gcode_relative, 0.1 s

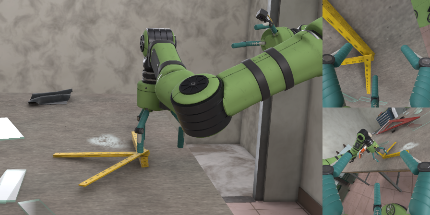R 443 -113 249, 27 96 -7, 96 -28 -8, 102. L 465 256 45, 0 0 -100, -80 -60 0, 102. Camera -224 1176 381, 58 -79 -21, -80 -60 4

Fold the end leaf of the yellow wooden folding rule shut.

T2 G91 G1 X0.1 Y-0.1 Z-5.3
